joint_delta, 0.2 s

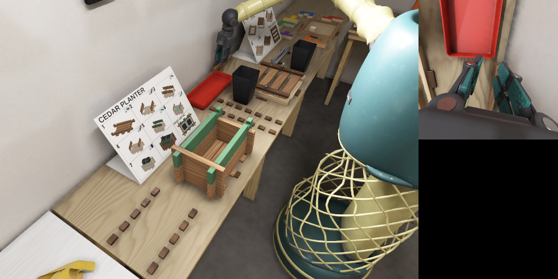R joints 115 58 51 98 91 64 -28, 792 -435 123, 18 -5 -98, 89 -42 19, 31. Torso joints 693. Camera 454 902 854, 21 -68 -71, -96 -29 0

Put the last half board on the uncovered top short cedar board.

R486525503467493491398500
